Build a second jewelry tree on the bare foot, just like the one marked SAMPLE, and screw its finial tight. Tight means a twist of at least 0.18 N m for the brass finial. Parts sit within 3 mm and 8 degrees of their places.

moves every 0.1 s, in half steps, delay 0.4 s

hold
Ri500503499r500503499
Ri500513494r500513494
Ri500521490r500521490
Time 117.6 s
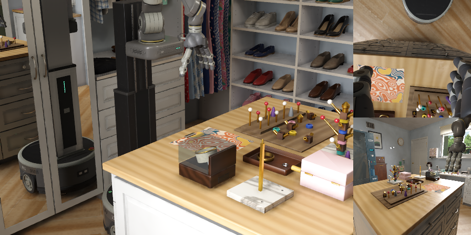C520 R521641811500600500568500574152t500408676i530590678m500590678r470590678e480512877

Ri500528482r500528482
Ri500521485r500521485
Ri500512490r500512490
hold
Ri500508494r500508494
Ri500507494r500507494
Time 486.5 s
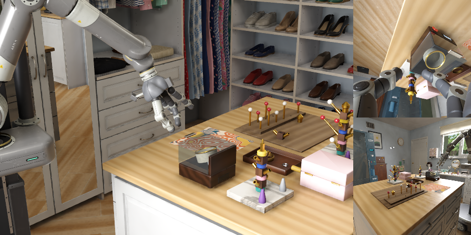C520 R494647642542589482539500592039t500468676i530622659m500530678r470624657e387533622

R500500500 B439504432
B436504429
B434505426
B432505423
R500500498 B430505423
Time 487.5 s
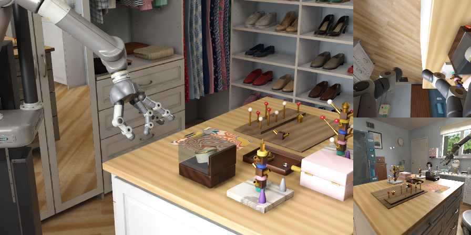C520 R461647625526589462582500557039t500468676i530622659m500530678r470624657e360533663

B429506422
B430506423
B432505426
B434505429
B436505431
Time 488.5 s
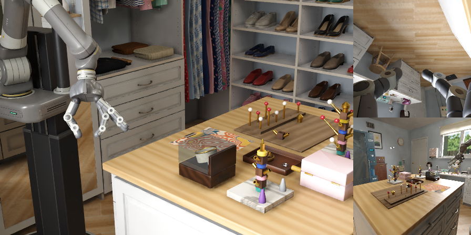C520 R420647630500589454600500500039t500468676i530622659m500530678r470624657e359533719

B459502458
B464502462
R498500500 B468501468
B473501475
B479501480
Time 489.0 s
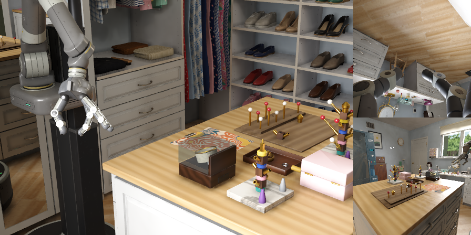C520 R409647637491589455598500481039t500468676i530622659m500530678r470624657e367533737

B484500486
R500500498 B489500491
B495500495
B496500501
B490500510
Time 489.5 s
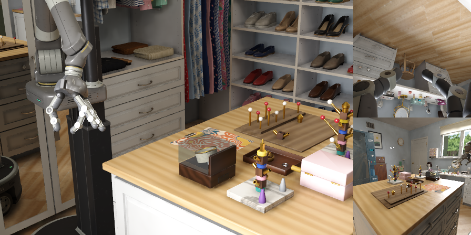C520 R403647642486589457595500469039t500468676i530622659m500530678r470624657e373533746

B480500523
R508498506 B470499539
B461498553
B453497563
R502498502 B446496569
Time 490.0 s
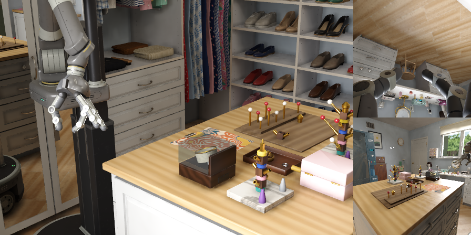C520 R411647646487589457596500471039t500468676i530622659m500530678r470624657e379533749

B441495575
B438495577
R500500502 B436495578
B437495577
B440495575
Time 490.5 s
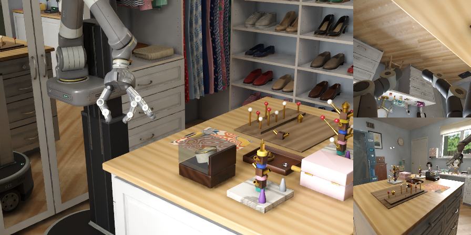C520 R458647672495589455600500490039t500468676i530622659m500530678r470624657e409533769

B443495569
R496498500 B448496561
B455496552
R496500496 B464497542
B473498529
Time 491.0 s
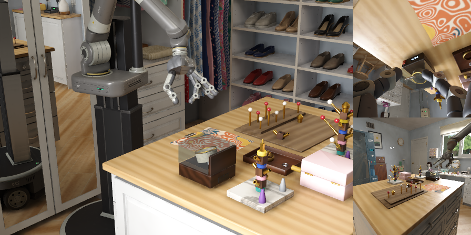C520 R515647725508589455598501519039t500468676i530622659m500530678r470624657e440533803

B483498516
R496500494 B493498506
hold
R496500496
hold
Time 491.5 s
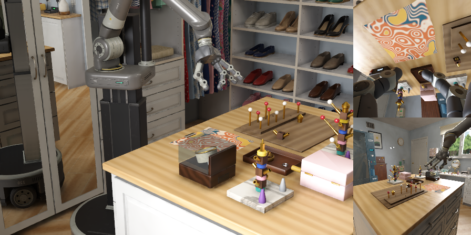C520 R540647763516589457593501536039t500468676i530622659m500530678r470624657e451533825

hold
hold
hold
R500500500
hold
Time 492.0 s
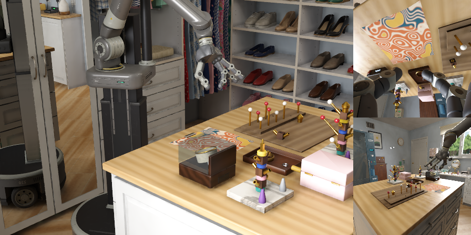C520 R540647764516589457593500536039t500468676i530622659m500530678r470624657e451533825

hold
B501500501
B505500507
B512500519
B521501536
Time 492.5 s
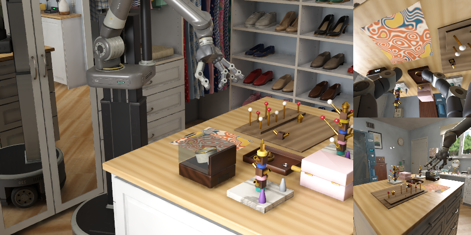C520 R540647764516589457593500536039t500468676i530622659m500530678r470624657e451533825

R500500500 B529502553
R502500502 B535503565
B541503573
B545504578
R500500498 B547505582
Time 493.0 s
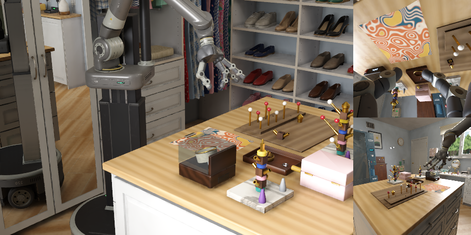C520 R545647765520589459590500543039t500468676i530622659m500530678r470624657e452533819

B548505580
B546505575
B543505569
B538504560
R500500500 B532503548
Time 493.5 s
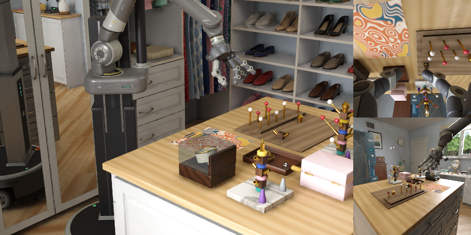C520 R564647780530589466575500566039t500468676i530622659m500530678r470624657e459533805

B524503535
B516502522
R498500500 B507502508
R498500498
R498498498
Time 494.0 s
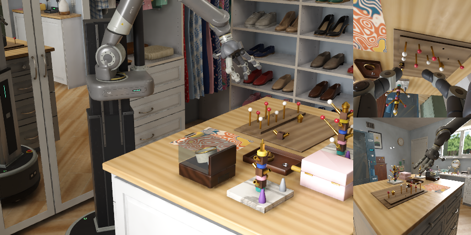C520 R575647792536589472560500580039t500468676i530622659m500530678r470624657e467533796

hold
hold
hold
hold
R508502488 B500500500
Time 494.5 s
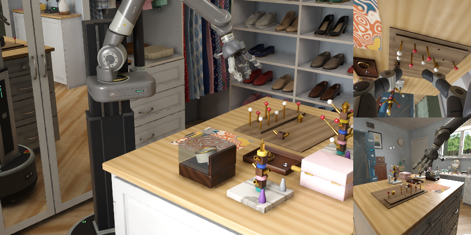C520 R576647793537589473558500581039t500468676i530622659m500530678r470624657e468533795

R518506472
R532520450498500498500
R542534434498500496500
R548544426498500496500
R553550420498500494500
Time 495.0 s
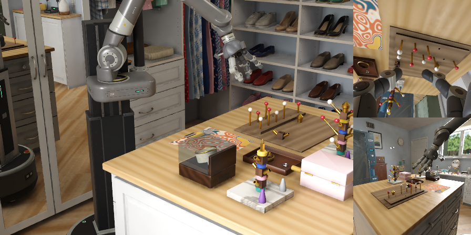C520 R579648789537589473558500581039t500468676i530622659m500530678r470624657e470534794

R553554418496500494500
R553554420496498494500
R552556422496498494500
R551558420496500494500
R550560422496500492500
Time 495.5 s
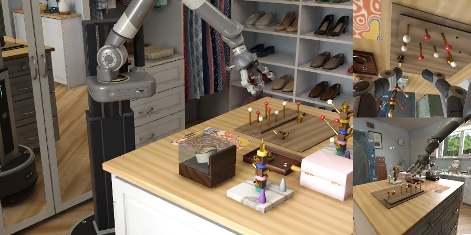C520 R591660770540587471558501581039t500468676i530622659m500530678r470624657e483542788

R548562426
R538566440498500494500
R530564454498500494500
R518550476498498496500
R506532492
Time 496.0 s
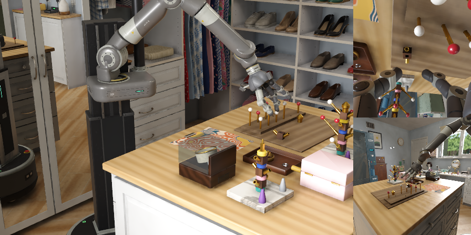C520 R606676749543585469558501581039t500468676i530622659m500530678r470624657e498557779

R500514500
hold
hold
hold
R500510500
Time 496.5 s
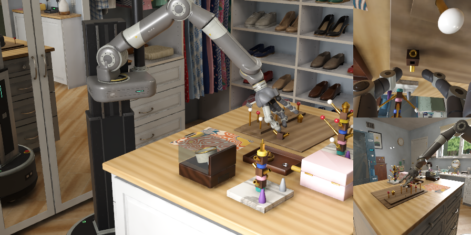C520 R610688742545583468558500582039t500468676i530622659m500530678r470624657e505566778

R500524498
R500532498
R502534500
R500528502
R498518500
hold
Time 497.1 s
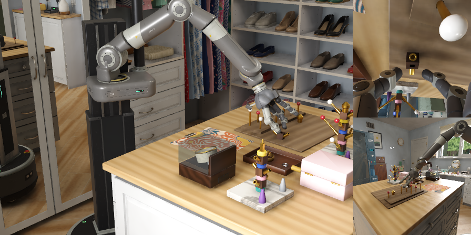C520 R610692742545583468558500582039t500468676i530622659m500530678r470624657e507568778

R498502500
hold
Rt500504500i500503497m500495500
Rt500505500
Rm500494500
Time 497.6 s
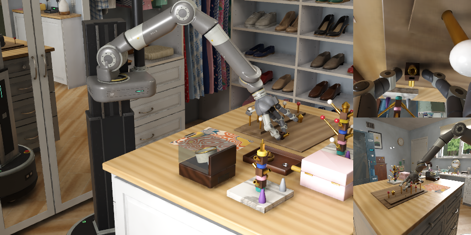C520 R610697742546583468558500582039t500468676i530622659m500530678r470624657e509571780

Rt500505500i500503497m500494500
Rt500505500m500494500
Rm500494500
Rt500501500m500498499
Rt500503499i500502498m500493497r500498502
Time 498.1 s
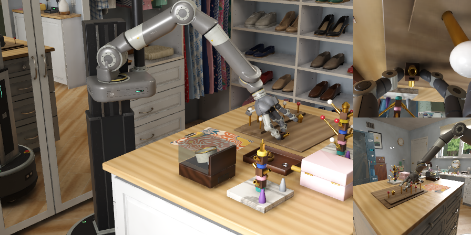C520 R610697742546583468558500582027t500473676i530621660m500523678r470624657e509571780

Rt500506498i500499501m500489496r500493506
Rt500507497i500494504m500487495
R500498500i500492506m500488496r500492506
R500488500t500508498i500492506m500488496r500492506
R500474500i500492505r500492506
R498464500i500492505r500492505
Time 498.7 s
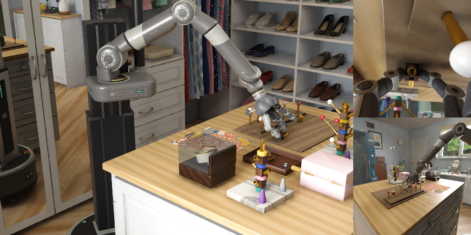C520 R610697742545583468558500582023t500475676i530618663m500521678r470620661e509571780

R500460500i500493504r500492505
R500474498i500492505r500492505
R500490500i500493504r500492505
Ri500494503r500492505
hold
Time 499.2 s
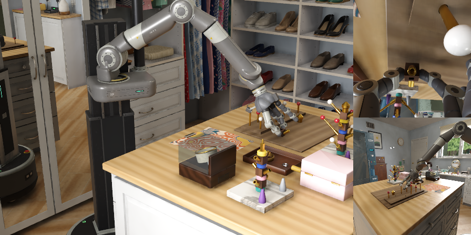C520 R610691742546583468558500582023t500475676i530607670m500521678r470609669e506567778

R498498498i500497501
R494490488i500497501r500499500
R490480472500502498500
R482472450
R474466430500504500500i500498501r500498501
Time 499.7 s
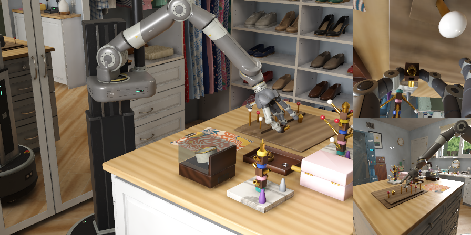C520 R610689742545583468558500582023t500475676i530598675m500521678r470599675e505566778

R471462416
R467462410500504500500
R467462406500504500500
R467462406500506502500
R467462404500506502500
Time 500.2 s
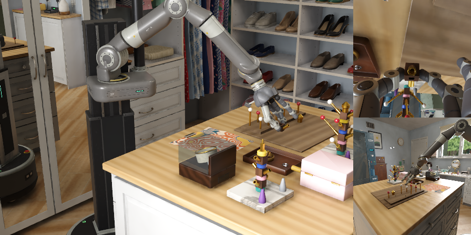C520 R606682729545583467560500580023t500475676i530595676m500521678r470597675e499562769

R467464406502506500500
R467462406
R465464406500504500500
R467464404500506500500
R467466406500506500500
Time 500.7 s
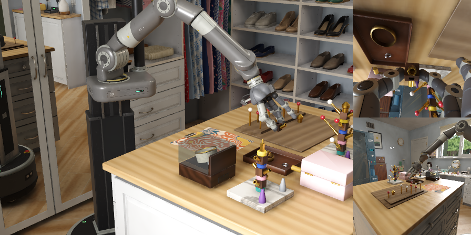C520 R596671701543583464564500577023t500475676i530594677m500521678r470596676e489558753

R467464406500506500500
R467464406500506500500
R467464406500506500500
R467466406
R467464404500504498500
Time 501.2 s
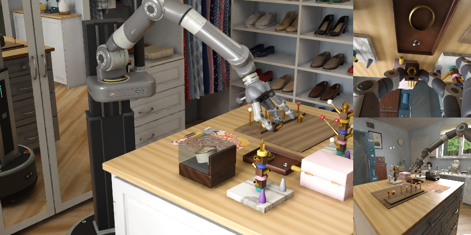C520 R587661674541583463567500574023t500475676i530594677m500521678r470596676e479560740

R465464404498506498500
R467466406498506500500
R469468406500506500500
R469470408
R467474410498504500500
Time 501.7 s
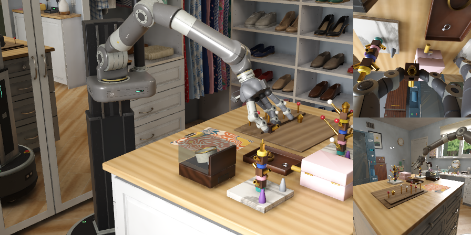C520 R578652650540583461570500571023t500475676i530594677m500521678r470596676e473565729

R472480428498504500500
R482490450
R492504472
R498514490
hold
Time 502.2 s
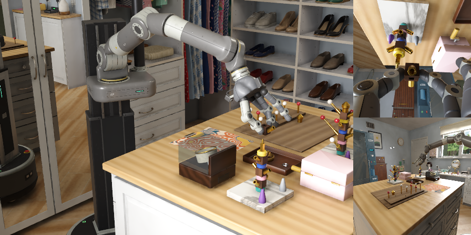C520 R569644625537583459573500568023t500475676i530594677m500521678r470596676e472577720

R500502502
hold
hold
R500502498502502500500
R500508498
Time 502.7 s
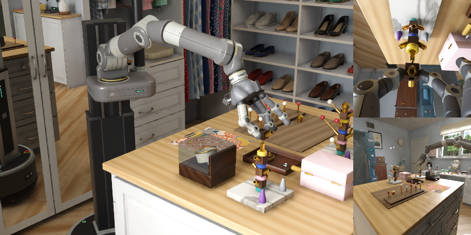C520 R568645620537583459574500568023t500475676i530594677m500521678r470596676e473581719

R500516498
R498522500
R498518500
R500510500
R500510500
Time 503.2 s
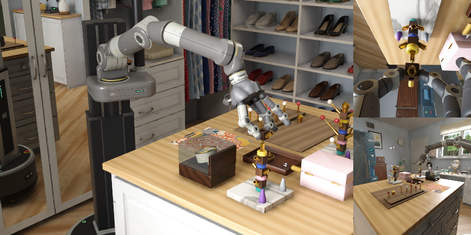C520 R568647620537584459574500567023t500475676i530594677m500521678r470596676e473582718

R500512500
hold
hold
hold
hold
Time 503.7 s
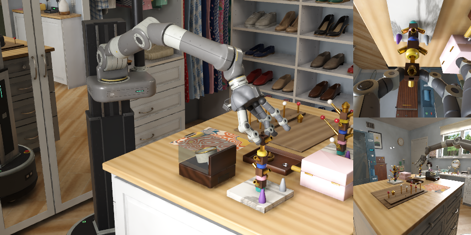C520 R568651620537584459574500567023t500475676i530594677m500521678r470596676e473583718

R500512500
R500522500500500502500
R500526500
R500520500
Rt500508497m500489497r500499500
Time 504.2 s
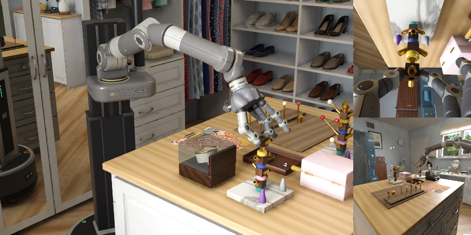C520 R568652620537583459574500567023t500475676i530594677m500521678r470596676e473583718

R498502500t500506498m500492498
R500502500500502500500t500502499m500497499
Rt500499500m500501500r500501500
Rt500497500m500502500
Rt500496500m500503500
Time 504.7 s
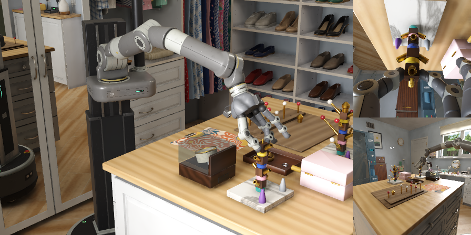C520 R568657620536584459574500567023t500475676i530594677m500522678r470595676e474585717

Rt500495500m500504499
Rt500494500i500515492m500506500r500514492
Rt500496500i500520489m500505500r500521487
Ri500520488r500520487
Ri500516489r500515489
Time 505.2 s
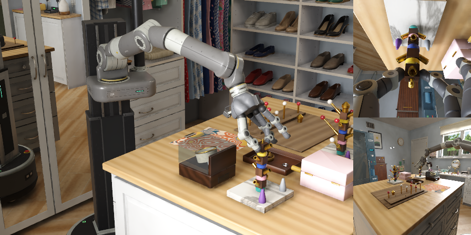C520 R568657620536584459575500566030t500472676i530594677m500525678r470596676e474585718

Ri500512490r500510492
Ri500509493r500507494
hold
Ri500503498r500503498
hold
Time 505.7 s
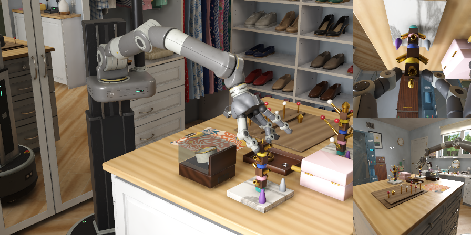C520 R568657620536584459575500566039t500468676i530619662m500530678r470620661e474585718

R498498500
R500486500
R500470504500498500500t500504500m500496500
R504460516500496500500t500505500m500495500
R508458532500494498500m500495500
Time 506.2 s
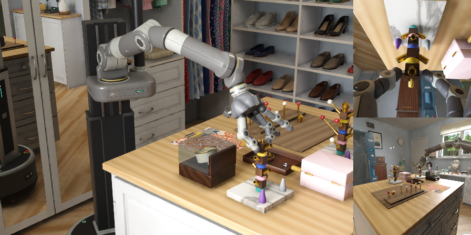C520 R568657620536584459575500566039t500468676i530624658m500530678r470625657e474585718

R518462554498490498500i500501499m500496499r500499501
R524472574500486498500t500505499i500498502m500492498r500496503
R529482590500486498500t500501500i500502498m500499500r500499500
R529492598500484498500m500501501r500501499
R531498602500484496500i500503497
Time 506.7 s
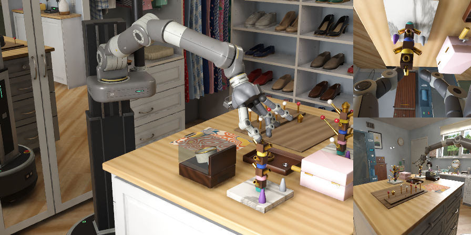C520 R571646629540583460570500571029t500472676i530623658m500524678r470625657e471576721

R531500600500484496500
R531504600500482498500i500503497m500501500
R531506598500482498500
R531508598500482496500
R531508598500482496500
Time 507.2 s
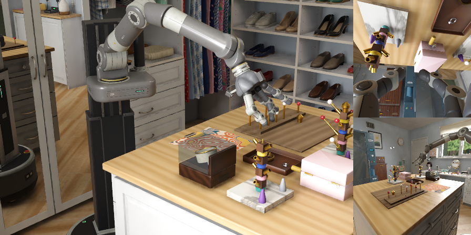C520 R579645653547581465560499580027t500474676i530622659m500524678r470625657e467561730

R531510598500480496500
R531512600502480496500
R531512598500482498500
R531512600500482498500
R531512600500480496500
